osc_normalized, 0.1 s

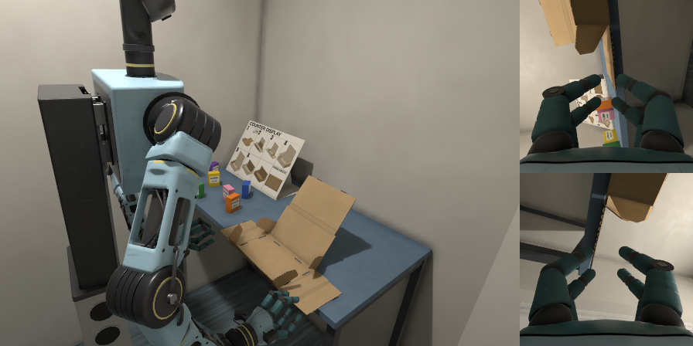R 307 -309 822, 99 12 3, -6 28 96, 33, tips 19 -25 131, 19 25 131, -19 24 131, -19 -25 131. L 257 94 825, 99 -5 -13, -12 15 -98, 19, tips 19 21 129, 19 -15 127, -19 -15 128, -19 15 128. Base. Camera -121 -760 1457, 51 76 -39, 84 -54 6

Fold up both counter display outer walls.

[-0.003, -0.009, -0.020, 0.084, 0.029, -0.008, 0.37, 0.000, 0.000, 0.000, 0.000, 0.000, 0.000, 0.000, 0.000, 0.000, 0.000, 0.000, 0.000, 0.032, 0.001, -0.025, -0.041, -0.040, 0.033, 0.39, 0.000, 0.000, 0.000, 0.000, 0.000, 0.000, 0.000, 0.000, 0.000, 0.000, 0.000, 0.000, 0.000, 0.000, 0.000]
